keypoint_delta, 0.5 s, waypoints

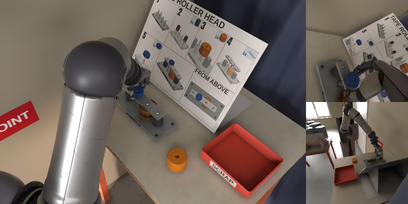R -48 662 637, 0 100 -2, 46 1 89, 46, tips 13 10 104, 20 69 106, 5 69 105, -8 34 55. Base. Camera 747, 0 75 67, 100 0 0

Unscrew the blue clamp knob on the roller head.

R501500499465501572535499438t500500500i500501500m500500500r500500500 B500500500
